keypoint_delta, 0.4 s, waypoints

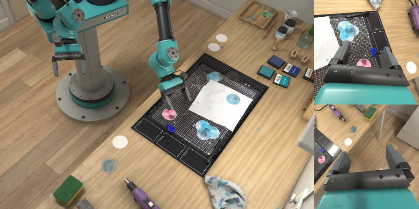R -287 929 835, 11 57 -81, -99 0 -14, 93. L 142 1051 793, 42 55 -72, -86 -2 -52, 78. Camera 1175, 4 80 60, 100 -5 0

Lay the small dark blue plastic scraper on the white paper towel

R440478503487500491486499506 L467533464514517516500513522
